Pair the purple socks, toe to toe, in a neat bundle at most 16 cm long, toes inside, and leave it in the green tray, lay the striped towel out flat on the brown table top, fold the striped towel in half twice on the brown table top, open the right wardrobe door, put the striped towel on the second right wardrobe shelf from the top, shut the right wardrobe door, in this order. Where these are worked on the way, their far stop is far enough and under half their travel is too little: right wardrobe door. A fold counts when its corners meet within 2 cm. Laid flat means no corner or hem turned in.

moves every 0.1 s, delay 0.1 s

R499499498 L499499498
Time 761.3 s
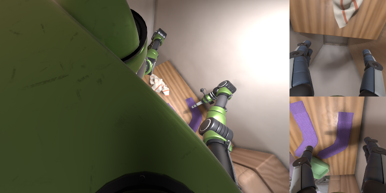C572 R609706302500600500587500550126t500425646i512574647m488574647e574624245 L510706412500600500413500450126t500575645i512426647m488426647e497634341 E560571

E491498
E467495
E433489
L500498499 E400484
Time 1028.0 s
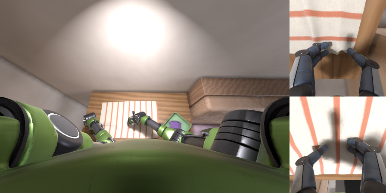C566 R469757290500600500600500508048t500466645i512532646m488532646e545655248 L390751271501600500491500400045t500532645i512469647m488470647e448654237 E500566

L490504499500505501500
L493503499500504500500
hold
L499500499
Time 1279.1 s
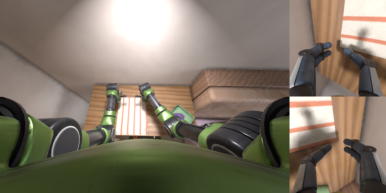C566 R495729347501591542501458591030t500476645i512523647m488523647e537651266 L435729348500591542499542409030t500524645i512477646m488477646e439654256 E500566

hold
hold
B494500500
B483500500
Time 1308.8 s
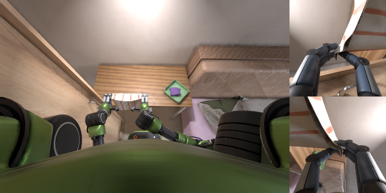C566 R495663320500531595501405531000t500494641i512507644m488507644e569652235 L434664321500530595500595470000t500505641i512492644m488493644e452636189 E500566

hold
hold
hold
hold
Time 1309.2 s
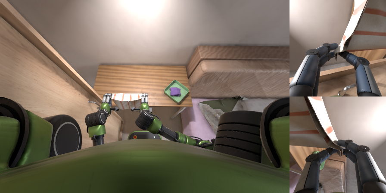C566 R495663320500531595501405531000t500494641i512507644m488507644e569652235 L434664321500530595500595470000t500505641i512492644m488493644e452636189 E500566

hold
hold
hold
hold
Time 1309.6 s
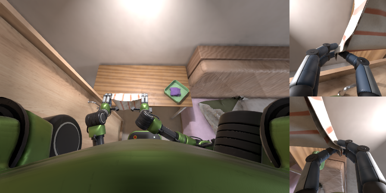C566 R495663320500531595501405531000t500494641i512507644m488507644e569652235 L434664321500530595500595470000t500505641i512492644m488493644e452636189 E500566

hold
hold
hold
hold
hold
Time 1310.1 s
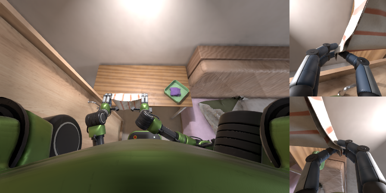C566 R495663320500531595501405531000t500494641i512507644m488507644e569652235 L434664321500530595500595470000t500505641i512492644m488493644e452636189 E500566

hold
hold
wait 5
R500503501 L501503501
R500507502499500500500 L501507501499500500500
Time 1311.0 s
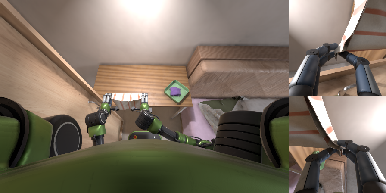C566 R495663320500531595501405531000t500494641i512507644m488507644e569652235 L434664321500530595500595470000t500505641i512492644m488493644e452636189 E500566

R500512504498500500500 L501512503498500500500
R500515506497500499500 L500516505497500500500
R500517509497500499500 L500519508497500500500
R500518511497499499500 L501520509497500500500
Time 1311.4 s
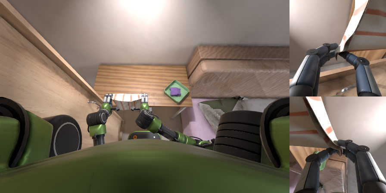C566 R495666321500532595500405532000t500494641i512507644m488507644e569653235 L434667322500532595500595468000t500505641i512492644m488493644e451637190 E500566

R500518513497499500500 L501520510496500500500
R500516513496500500500 L501519511496500500500
R500514514496500500500 L501516512496500500500
R500512515495500500500 L501514514496500500500
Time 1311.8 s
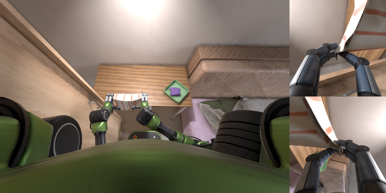C566 R495672325500536593500407536000t500494641i512507644m488507644e567653235 L434674325500535594500594465000t500505641i512492644m488493644e449640194 E500566

R500511517495500500500 L501511516495500501500
R500511519495500500500 L501509519495500500500
R501510521495500500500 L501507521495500500500
R501509522495500500500 L502506523495500500500
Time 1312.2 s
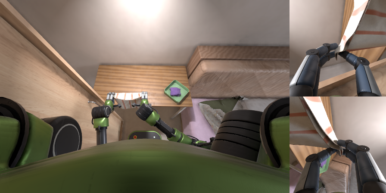C566 R495676330500540591500409540000t500494641i512507644m488507644e563654236 L435678329500540592500592460000t500505641i512492644m488493644e446643200 E500566

R502508523495500500500 L501505523495500500500
R501506523495500500500 L501505524495500500500
R501506524495500500500 L501506522495500500500
R500505524496500500500 L502506522495500500500
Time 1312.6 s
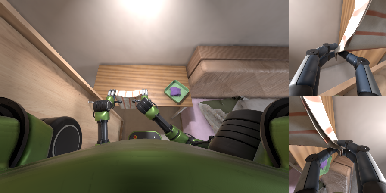C566 R495679337500545589500411545000t500494641i512507644m488507644e557654238 L435680336500545590500590455000t500505641i512492644m488493644e444648209 E500566

R500506524496500500500 L501507521495500500500
R501505523497500500500 L501507521496500500500
R501506521496500500500 L500507521496501500500
R501505521 L499507521496501500500
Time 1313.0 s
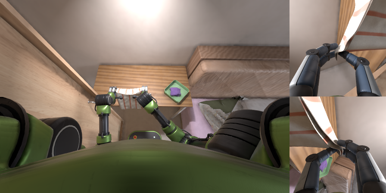C566 R495681344500549587499413549000t500494641i512507644m488507644e552655242 L435682343500549587500587451000t500505641i512492644m488493644e442651218 E500566

R501505521496500500500 L499506522496500500500
R500504521496500500500 L500507522496500500500
R500505522496500500500 L500506523497500500500
R500505522496500500500m500488495 L501505522497500500500
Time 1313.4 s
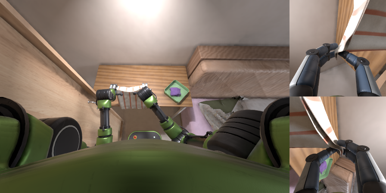C566 R495683351500553585500415553000t500494641i512507644m488507644e548655247 L435685350500553585500585447000t500505641i512492644m488493644e441653227 E500566

R500505521 L501504521497500500500
R501505518497500500500 L502504519497500500500
R501504515 L501504515497500500500
R501503511498500500500 L501503511
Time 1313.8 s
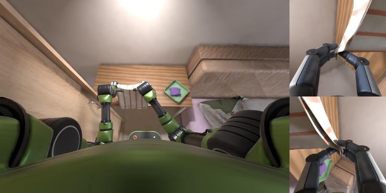C566 R495685358500556583499417556000t500494641i512507644m488506644e544654252 L435687357501556583500583444000t500505641i512492644m488493644e441654235 E500566

R500501507t500514493 L501502506
hold
hold
Ri500488495
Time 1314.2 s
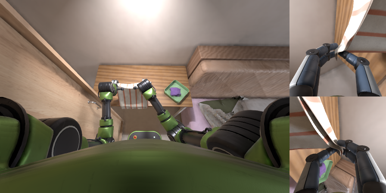C566 R495686361500557582499418557000t500494641i512507644m488506644e543654255 L435688360501557582500582443000t500505641i512492644m488493644e440655239 E500566

Rm500487494
L500499500
R501500499t500515492
hold
hold
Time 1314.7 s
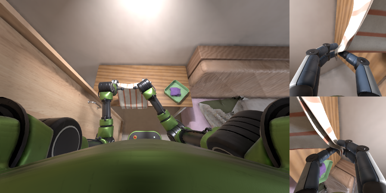C566 R495686361500557582499418557000t500494641i512507644m488506644e543654255 L435688360501557582500582443000t500505641i512492644m488493644e440655240 E500566

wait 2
R500500501 L500500501
R500501504499500500500 L500501504499500501500
R500503508 L500503508
R500504511498500501500 L499504511498500500500
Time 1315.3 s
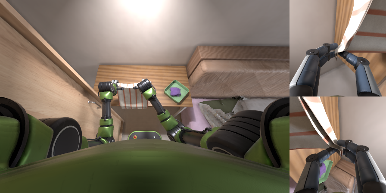C566 R495686362500558582499418558000t500494641i512507644m488506644e543654256 L435688361500557582499582443000t500505641i512492644m488493644e440655240 E500566

R501506514497501501500 L499506515497500500500
R502508515 L499506517497500500500
R502508517497501500500 L499507519497500500500
R501509517497500500500 L499507518497500500500
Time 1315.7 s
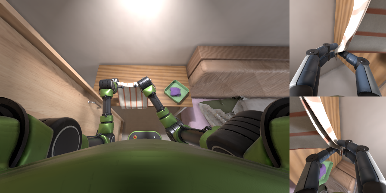C566 R495688366500560580500420560000t500494641i512507644m488506644e541653259 L435690365500559580499580441000t500505641i512492644m488493644e440655246 E500566

R500509516496500500500 L500507518497500500500
R501510516 L500508517497500500500
R501510516497500500500 L501508516497500500500
R502510515497500500500 L500508516497500500500
